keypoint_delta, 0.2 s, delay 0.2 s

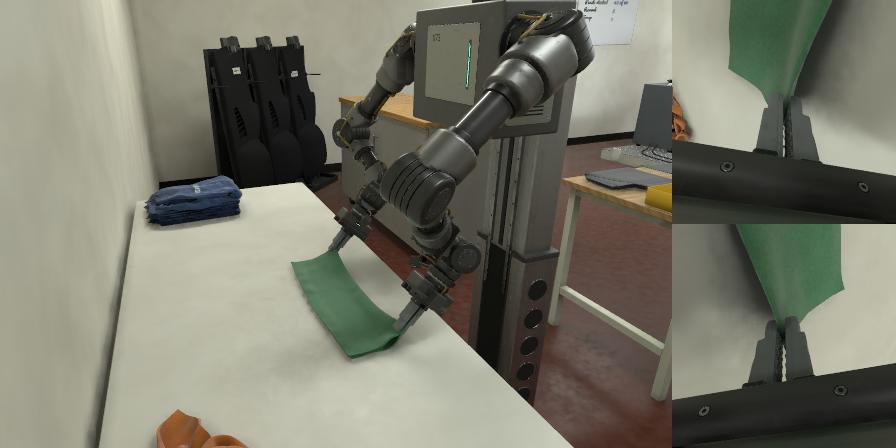R -20 604 1335, -63 74 -22, -70 -67 -25, 5. L 131 601 899, -63 74 -22, 70 67 24, 4. Base. Camera 1446, -1 36 93, 100 2 0

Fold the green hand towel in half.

R515510505504504502497498500 L515512506496495499502501501 B500500500
